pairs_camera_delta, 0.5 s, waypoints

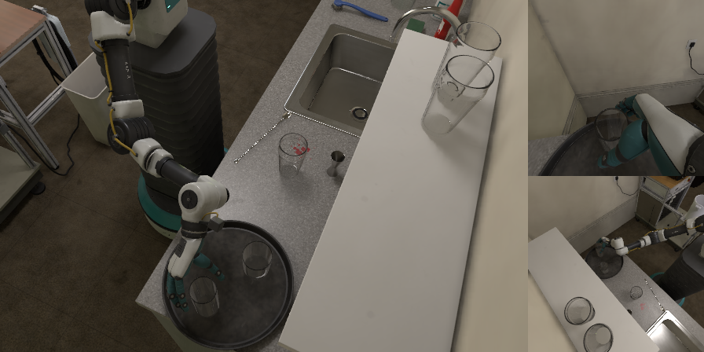R -145 270 942, 38 82 42, -75 54 -38, 92, tips 15 -6 124, 21 101 126, 4 100 126, -13 101 122, -28 100 105. Camera 1079, 5 -53 -85

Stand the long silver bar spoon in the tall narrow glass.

position x=+0 y=-11 z=-14 grip=+1 thumb thumb_x=+0 thumb_y=+0 thumb_z=+0 index index_x=+0 index_y=+0 index_z=+0 middle middle_x=+0 middle_y=+0 middle_z=+0 ring ring_x=+0 ring_y=-1 ring_z=+0 little little_x=+0 little_y=+0 little_z=+0
